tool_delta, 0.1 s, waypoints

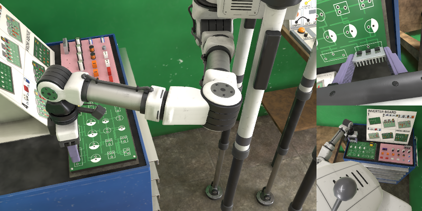R -236 714 578, 0 100 0, 23 0 -97, 59. Base. Camera 1732, -1 70 72, 100 2 0

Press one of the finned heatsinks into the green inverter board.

R500499503500500500490 B500500500
